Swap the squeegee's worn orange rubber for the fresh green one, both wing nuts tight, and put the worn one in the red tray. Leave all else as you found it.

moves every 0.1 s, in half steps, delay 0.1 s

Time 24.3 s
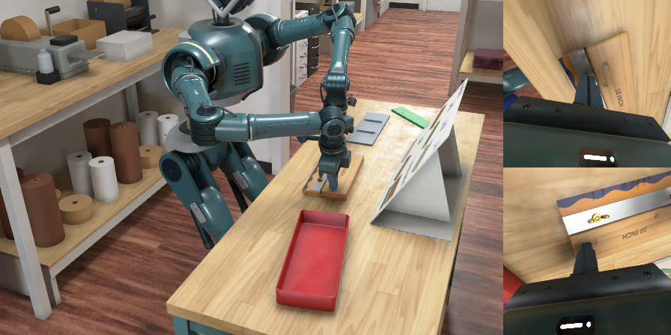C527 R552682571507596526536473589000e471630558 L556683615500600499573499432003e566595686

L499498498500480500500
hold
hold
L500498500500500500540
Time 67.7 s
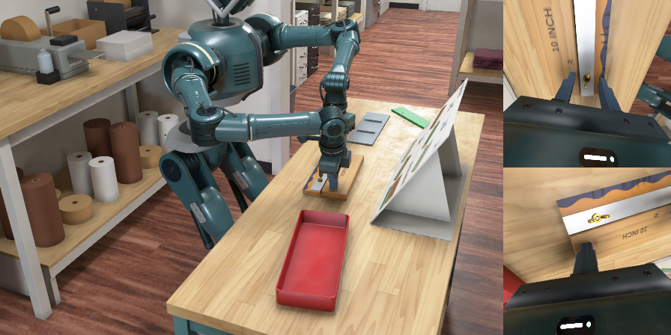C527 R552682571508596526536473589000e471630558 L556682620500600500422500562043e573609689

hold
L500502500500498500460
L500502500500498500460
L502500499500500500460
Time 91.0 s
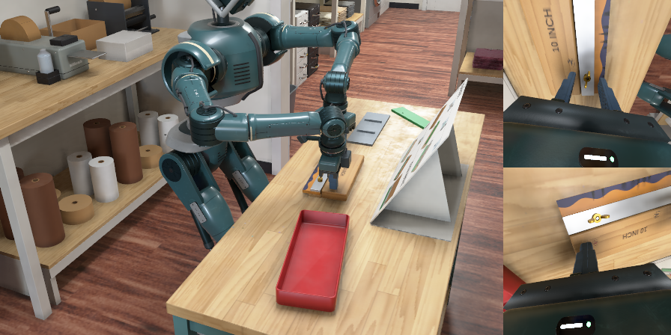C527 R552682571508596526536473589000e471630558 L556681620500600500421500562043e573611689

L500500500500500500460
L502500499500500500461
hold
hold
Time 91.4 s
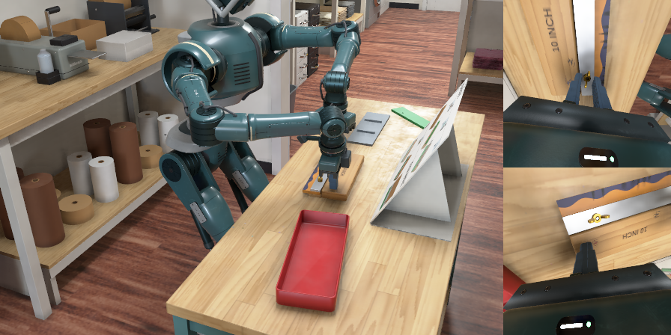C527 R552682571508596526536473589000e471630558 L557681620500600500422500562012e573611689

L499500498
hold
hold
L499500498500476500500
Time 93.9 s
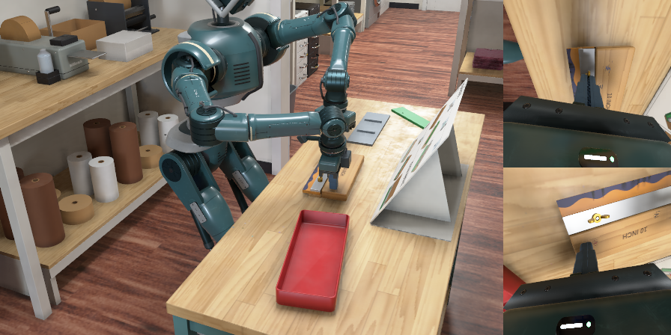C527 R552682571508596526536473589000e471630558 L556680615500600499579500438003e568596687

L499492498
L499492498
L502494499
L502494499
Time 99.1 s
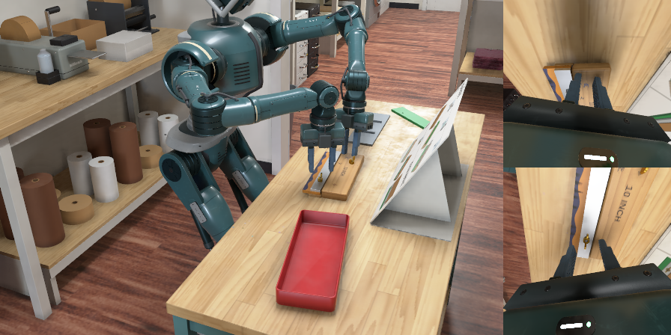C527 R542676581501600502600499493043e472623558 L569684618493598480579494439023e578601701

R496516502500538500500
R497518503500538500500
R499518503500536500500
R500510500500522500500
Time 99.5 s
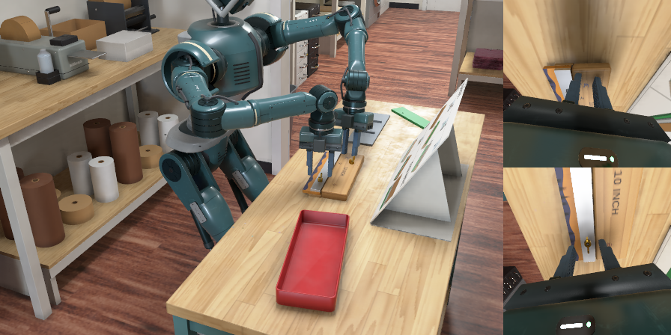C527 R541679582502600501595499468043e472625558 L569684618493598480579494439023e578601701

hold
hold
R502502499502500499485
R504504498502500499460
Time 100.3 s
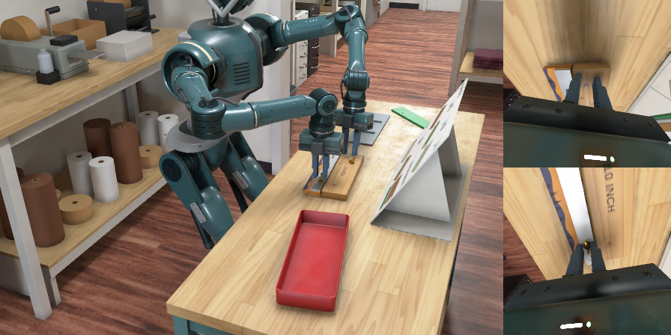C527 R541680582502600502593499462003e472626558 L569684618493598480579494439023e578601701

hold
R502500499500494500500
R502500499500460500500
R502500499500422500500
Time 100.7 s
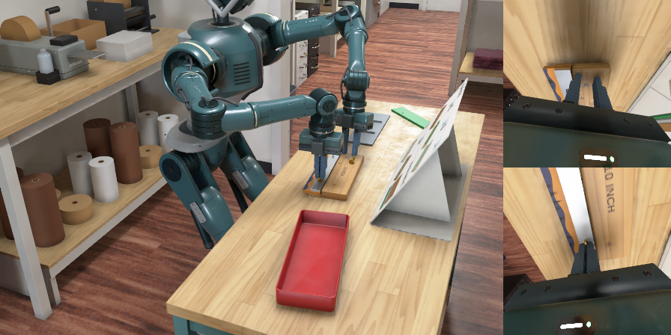C527 R541680582502600502595499467003e472626558 L569684618493598480579494439023e578601701

R502500499500406500500
R502500499500402500500
R502502499500402500500
R502502499500404500500e500494500
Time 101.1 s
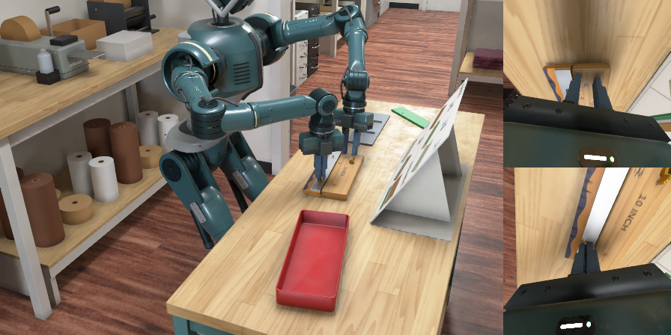C527 R543680581500600503590499544003e472626558 L569684618493598480579494439023e578601701

R502502499500402500500
R502502499500402500500
R502502499498402501500
R502502499498410501500
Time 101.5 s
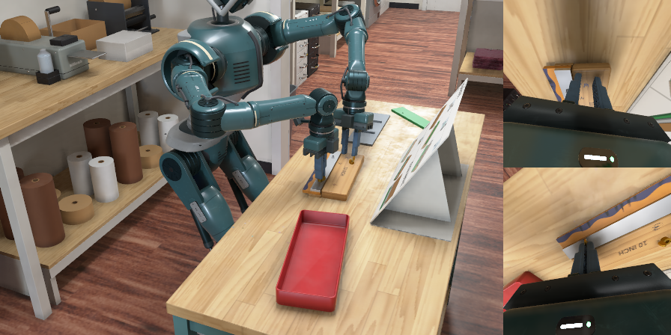C527 R544680581498600502537499593003e472625558 L569684618493598480579494439022e578601701

R502502499500444500500
R502502499500480500500
hold
hold
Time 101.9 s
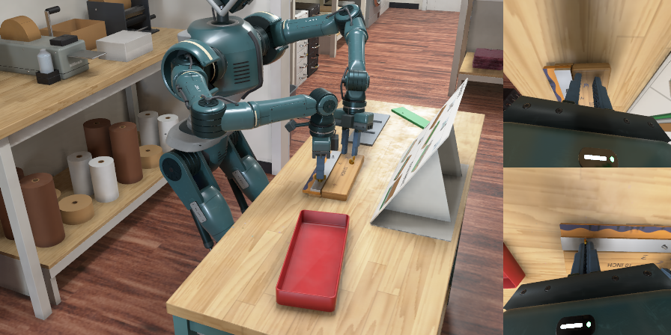C527 R544680581498600501513499599003e472625558 L569684618493598480579494439022e578601701

R502502499500500500540
hold
hold
hold
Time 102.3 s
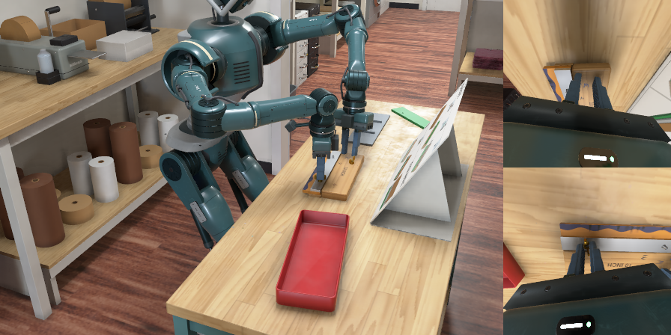C527 R544680581498600501512499599020e472625558 L569684618492598480579494439023e578601701

hold
hold
hold
hold
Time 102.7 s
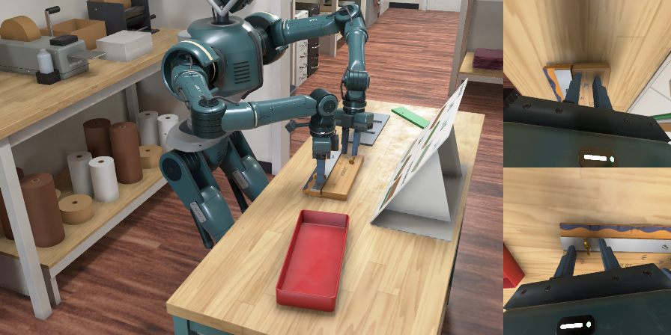C527 R544680581498600501513499599043e472625558 L569684618493598480579494439023e578601701

R502500499500524500500
R502500499500564500500
R501500502500594500500e500498500
R501502502500604500500
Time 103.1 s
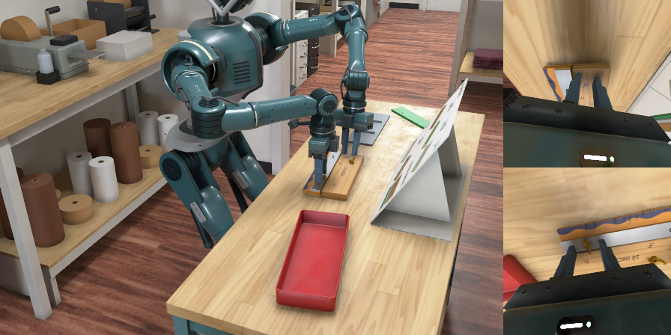C527 R544680581499600502560499580043e472625558 L569684618492598480579494439023e578601701

R500502500500604500500
R501502497500604500500
R501500497500604500500e502494499
R502500499500604500500
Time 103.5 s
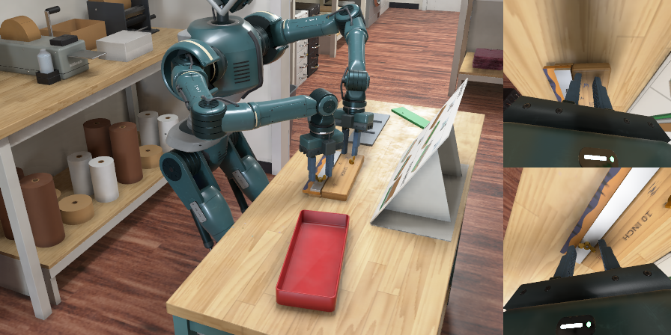C527 R542680581500600502597499524043e472625558 L569684618493598480579494439023e578601701

R502500499500604500500
R502500499500604500500
R500500500500604500500
R500500500500604500500
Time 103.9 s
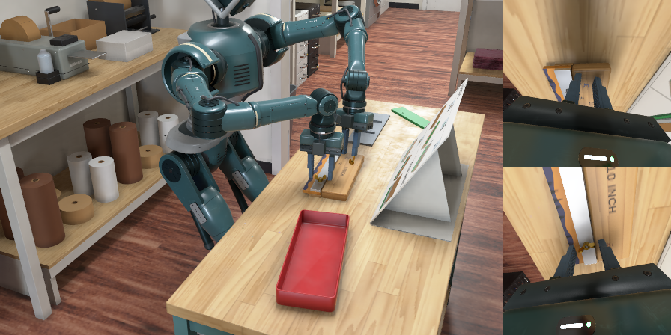C527 R541680582502600501580499440043e472625558 L569684618493598480579494439023e578602702

R500500500500604500500
R503502501500604500500
R503502501500604500500
R503502501500604500500
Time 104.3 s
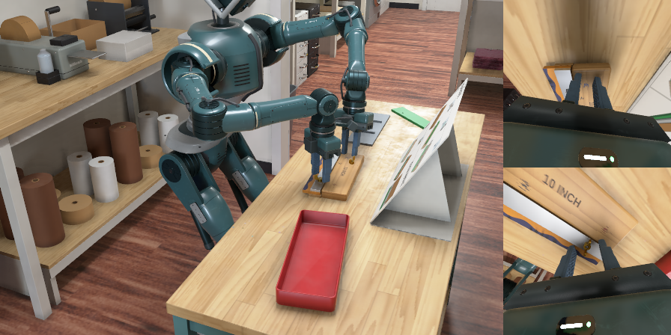C527 R541680583502600500524499403043e472626558 L569684618493598480579494439023e578602702

R500500500500582500500
R500500500500540500500
hold
hold
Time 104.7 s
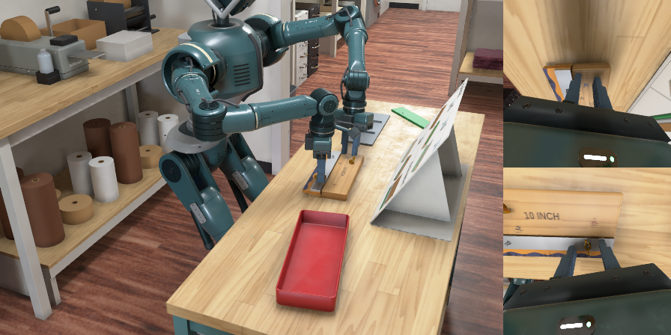C527 R542680584502600499487499401043e472627558 L569684618493598480579494439023e578602702

R500502500500498500460
R497502499500500500460
R497502499500500500460
R500500500500492500467
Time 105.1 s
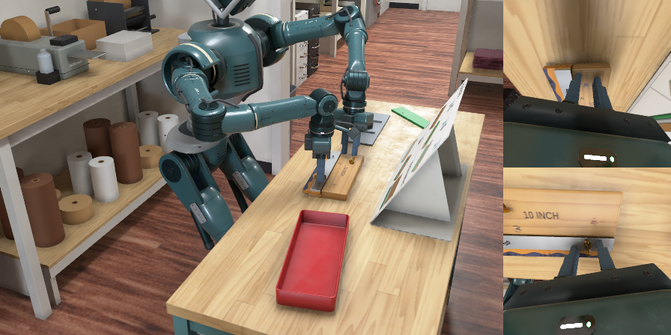C527 R541680584502600499488499401019e472627558 L569684618493598480579494439023e578602702

R502500499500456500500e500492500
R501500497500418500500
R502500499500400500500
R500500500500396500500
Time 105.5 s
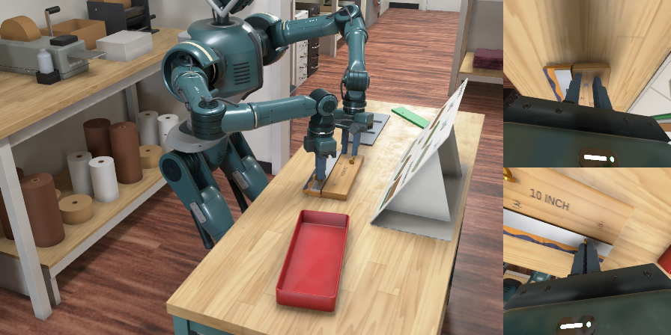C527 R541680583503600500546499411003e472626558 L569684618493598480579494439023e578601701

R502500499500394500500
R502500499500396500500
R502500499500396500500
R501500497500396500500e500494500
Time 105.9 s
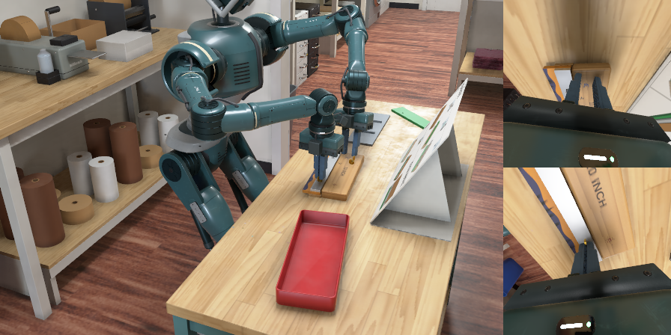C527 R541680581502600502592499461003e472626558 L569684618493598480579494439023e578601701

R501500497500396500500
R501500497500396500500
R499502498500396500500
R499502498500396500500
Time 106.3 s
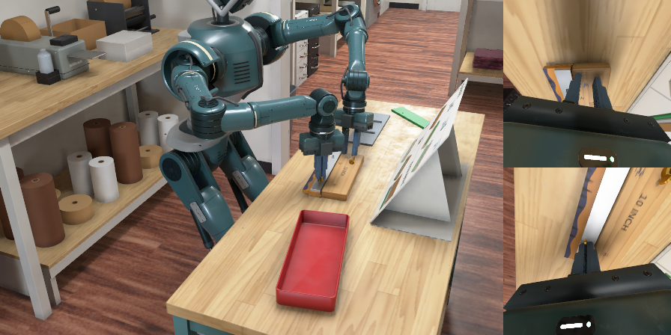C527 R543680581500600503593499538003e472625558 L569684618493598480579494439023e578601701

R499500498498394501500
R501500497498396501500
R501500497498396501500e502490499
R501500497500402500500
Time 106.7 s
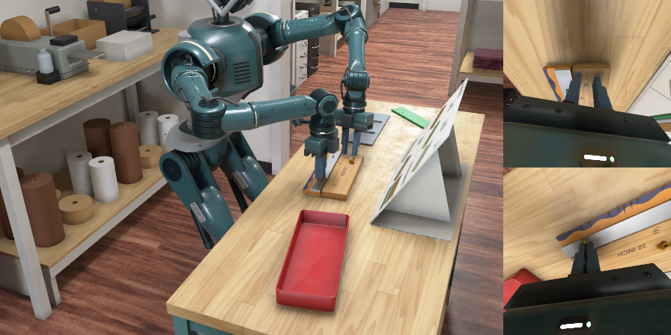C527 R544680581498600502530499595003e472625558 L569684618493598480579493439022e578601701

R500500496500440500500
R500500496500478500500
hold
hold
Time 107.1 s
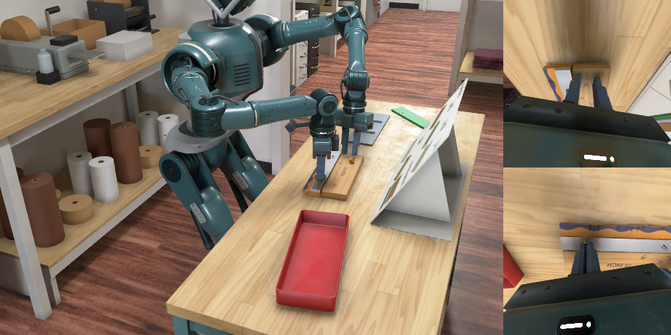C527 R544680581498600502511498599003e472624558 L569684618493598480579493439023e578602702

R500502496498502501540
hold
hold
R500500500
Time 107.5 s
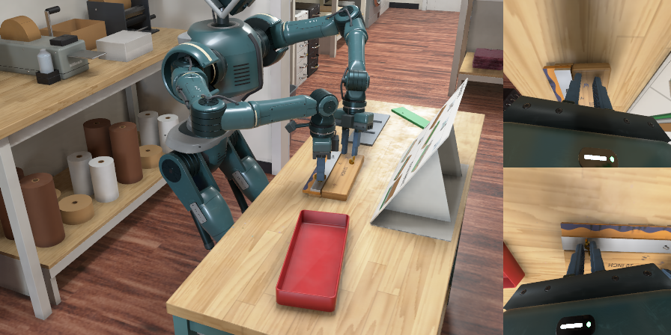C527 R544680581498600501512499599026e472624558 L569684618493598480579494439023e578602702

hold
hold
hold
hold
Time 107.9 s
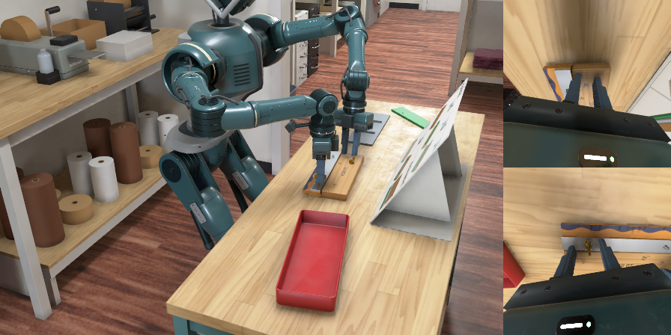C527 R544680581498600501512499599043e472624558 L569684618493598480579494439023e578602702

R502500499500508500500
R502500499500544500500
R500502500500582500500
R500502500500600500500
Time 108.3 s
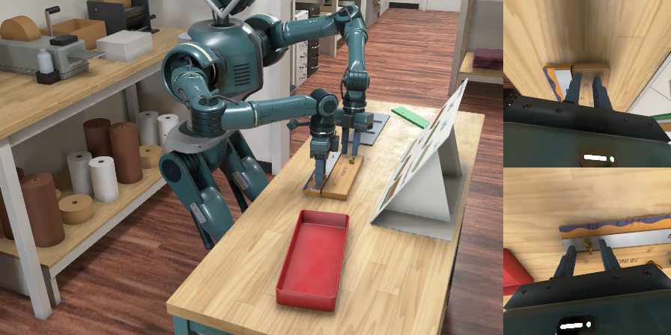C527 R544680580498600502551499586043e472625558 L569684618493598480579494439023e578602702

R500502500500604500500
R500502500500604500500
R502502499500604500500
R502500499500604500500e500496500
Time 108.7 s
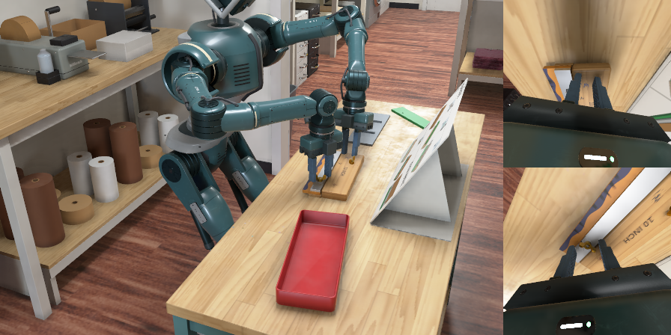C527 R542680580500600502597499524043e472626558 L569684618493598480579494439023e578602702

R502498499500604500500
R503498501500604500500
R503500501500604500500
R500500500500604500500
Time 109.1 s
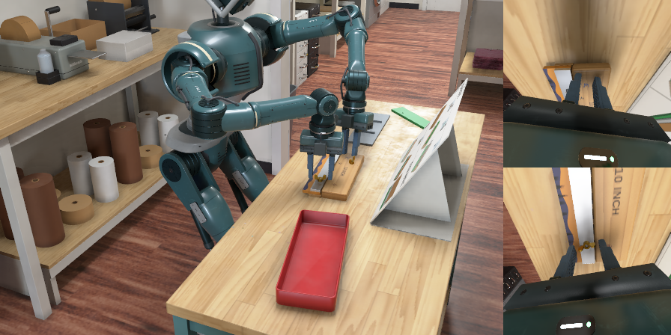C527 R541680581502600502590499457043e472625558 L569684618493598480579494439023e578601701

R500502500500604500500
R500502500500604500500
R500500500500604500500e497496499
R500500500500604500500
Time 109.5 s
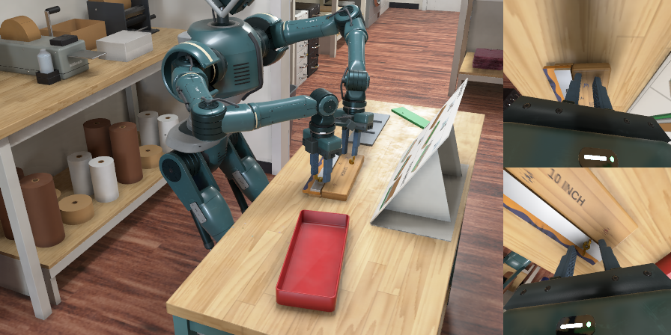C527 R541680583502600500534499406043e472626558 L569684618493598480579494439023e578601701

R500502500500598500500
R500502500500562500500
hold
hold
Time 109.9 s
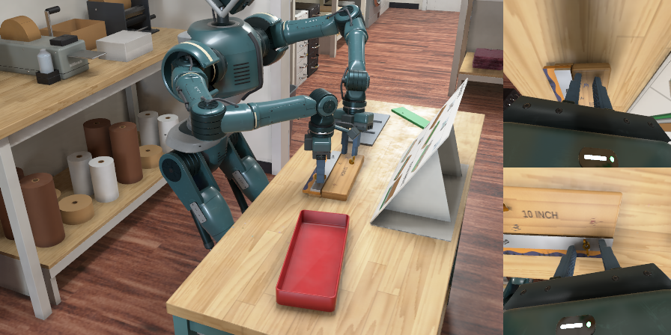C527 R541680584502600499488499401043e472626558 L569684618493598480579494439023e578601701

hold
R500502500500500500460
R500502500500500500460
R500500500500500500460
R502500499500500500467
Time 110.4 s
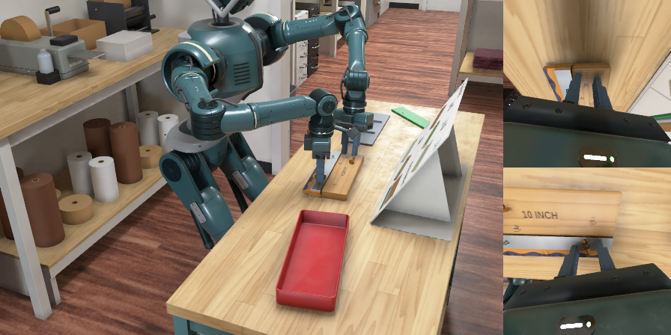C527 R541680584502600499487499401024e472626558 L569684618493598480579494439023e578601701

hold
hold
hold
hold
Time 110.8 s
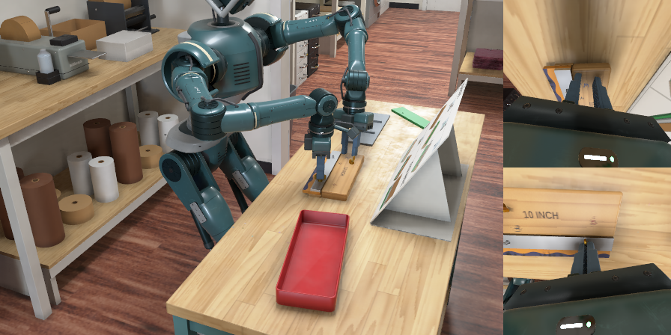C527 R541680584502600499488499401003e472626558 L569684618493598480579494439023e578601701

R501500497500476500500
R501502497500434500500
R499502498500406500500
R500502500500396500500
